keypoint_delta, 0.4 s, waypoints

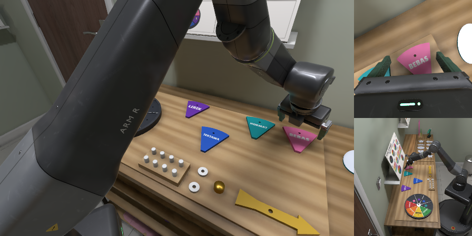R 387 393 447, 39 88 29, 60 0 -80, 110. Base. Camera 444, -3 61 79, 100 5 0

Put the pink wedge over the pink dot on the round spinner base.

R500524503501500499499500498 B500500500
